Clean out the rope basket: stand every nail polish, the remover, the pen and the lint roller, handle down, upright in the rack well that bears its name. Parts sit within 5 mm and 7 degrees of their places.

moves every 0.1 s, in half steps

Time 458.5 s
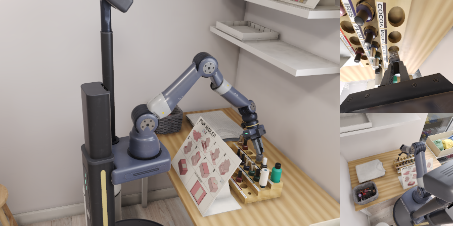C526 R624724605533585459578500562017e546616612

R500508500502500501500
R499510498502500501500
R499510498
R498510501
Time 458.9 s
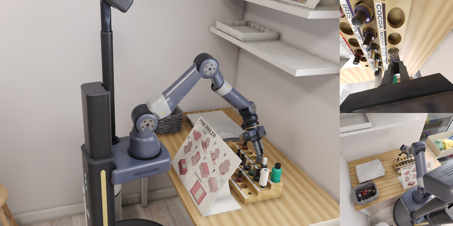C526 R625726605532586460578499562017e547617612

R498510501
R498508501
R498508499
R498508499
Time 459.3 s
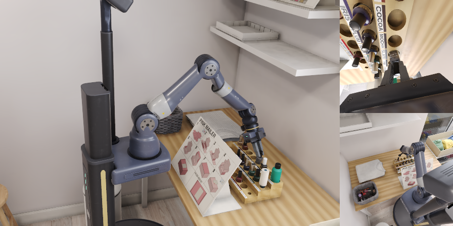C526 R624729605533586460578499562017e548618612

R499510498
R499510498
R498510499
R498508501
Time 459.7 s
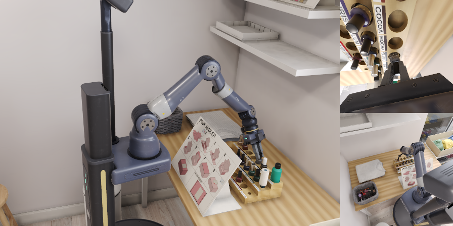C526 R624731605532586460578499562017e549619613

R498508501
R498498499
hold
R499498498
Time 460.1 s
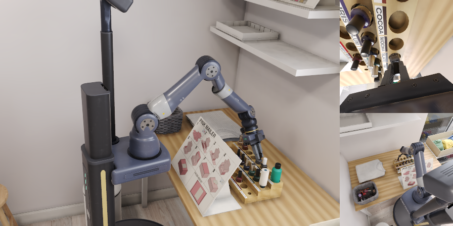C526 R624731605533586460578499562017e549620613

hold
hold
hold
R498498501500500500515
R498498501500500500509
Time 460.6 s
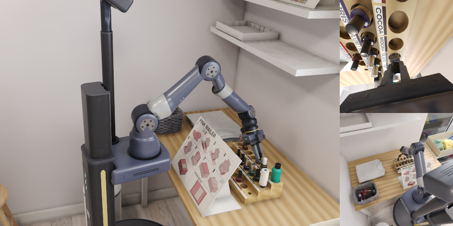C526 R624731605532586460578499562023e549620613

hold
hold
hold
hold
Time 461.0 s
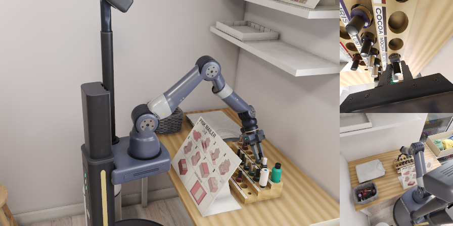C526 R624731605532586460578499562026e549620613

hold
R498496499
R498492501
R496484501
R495476504
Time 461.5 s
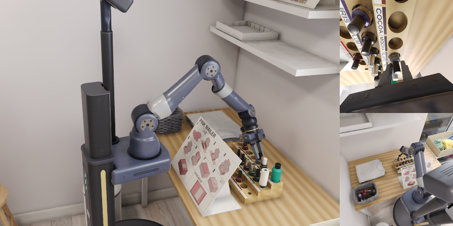C526 R624730605532586460578499562026e548619613

R493464506
R493454506
R493448504
R493446504
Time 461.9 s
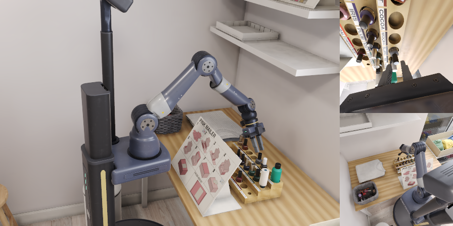C526 R623721607532586460578499562026e544614612

R495454504
R496470501
R498484501
hold
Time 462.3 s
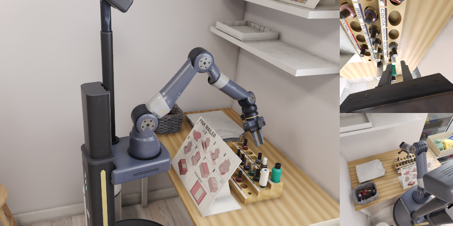C526 R622714607533586460578499562026e540610612

hold
R496498509502500499500
R494496523506500498500
R488494547510502497500
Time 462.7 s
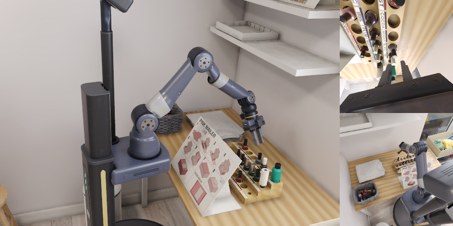C526 R622713610533586461578498562026e540610612

R484494567513502496500
R478490583517502495500
R471488594522502496500
R466486599522502498500
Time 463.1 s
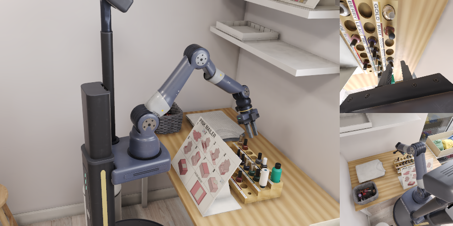C526 R617712628535589472579488560026e535608617

R463486596522502498500
R461484596523502500500
R457484596523502502500
R454484592523502502500
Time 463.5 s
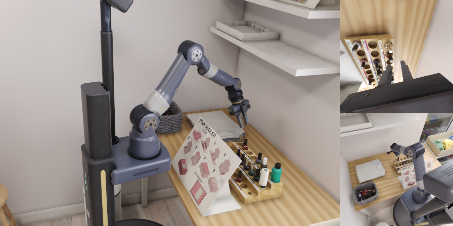C526 R609708649535593486580478556026e529605622

R449484590521502502504
R444482589521502502500
R442482587522502504497
R439482584523504506500
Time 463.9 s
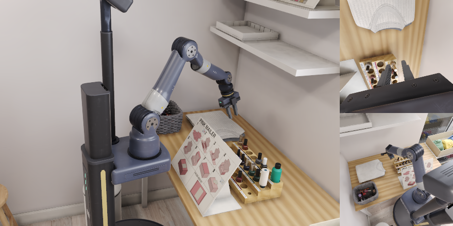C526 R597705669533594501582471550030e522602626

R438482580521504507500
R435482579521502507500
R433482579521502507500
R432482576521502509500
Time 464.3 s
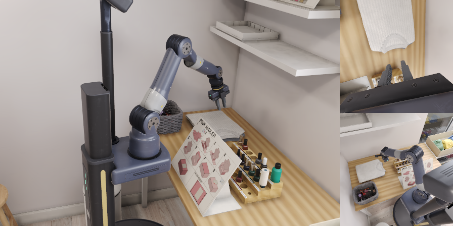C526 R585702685530595513584468544027e515600628

R431486572520502511500
R429492570518502512500
R427496571518502512500
R424502569516502514500
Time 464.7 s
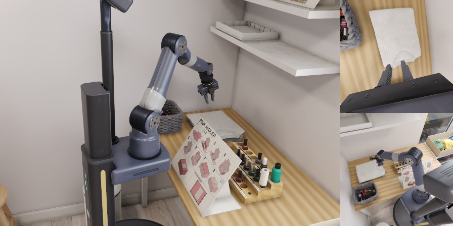C526 R567700704522594527588469537027e510599631

R425506565516502514500
R426512563515504515500
R424516561513504515500
R423522559513504515500
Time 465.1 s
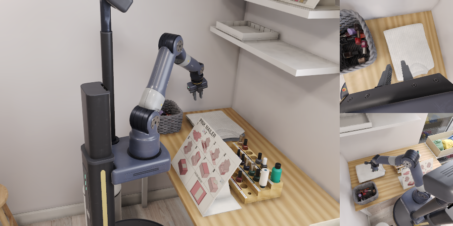C526 R551702718513592536592475531027e507601637

R423528557511504516500
R424534555509504516500
R424538553509506516500
R421540550507506517500
